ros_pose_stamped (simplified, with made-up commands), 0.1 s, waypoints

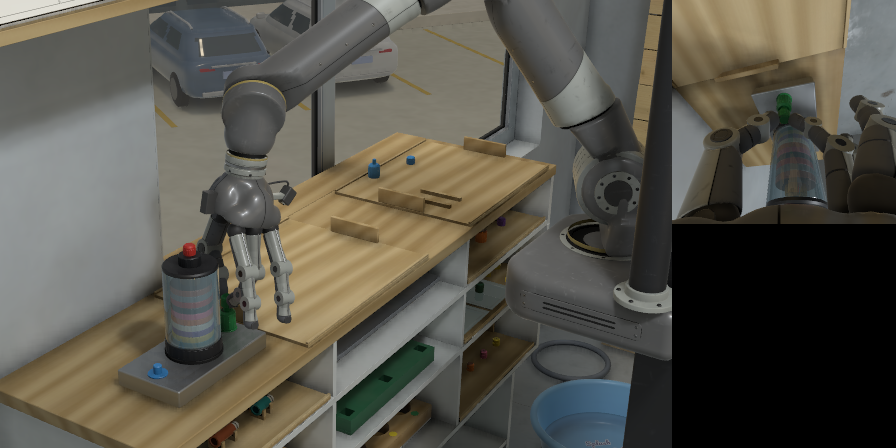R 455 457 91, 5 19 -98, -97 24 0, 11, tips 0 -18 175, 30 94 176, 0 16 178, -30 95 176. Base. Camera -487 1555 812, 52 -76 -39, -82 -57 1
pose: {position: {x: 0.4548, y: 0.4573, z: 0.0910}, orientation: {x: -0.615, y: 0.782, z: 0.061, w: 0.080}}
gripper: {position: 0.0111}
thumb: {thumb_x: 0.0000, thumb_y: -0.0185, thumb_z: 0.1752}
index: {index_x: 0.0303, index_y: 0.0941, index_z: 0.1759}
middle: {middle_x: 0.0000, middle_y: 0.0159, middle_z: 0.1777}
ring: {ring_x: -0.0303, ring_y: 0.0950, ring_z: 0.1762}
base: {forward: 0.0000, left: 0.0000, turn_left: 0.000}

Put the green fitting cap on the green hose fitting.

pose: {position: {x: 0.4550, y: 0.4577, z: 0.0877}, orientation: {x: -0.615, y: 0.782, z: 0.061, w: 0.079}}
gripper: {position: 0.0000}
thumb: {thumb_x: 0.0000, thumb_y: -0.0110, thumb_z: 0.1725}
index: {index_x: 0.0303, index_y: 0.0942, index_z: 0.1758}
middle: {middle_x: 0.0000, middle_y: 0.0062, middle_z: 0.1742}
ring: {ring_x: -0.0303, ring_y: 0.0948, ring_z: 0.1763}
base: {forward: 0.0000, left: 0.0000, turn_left: -0.001}
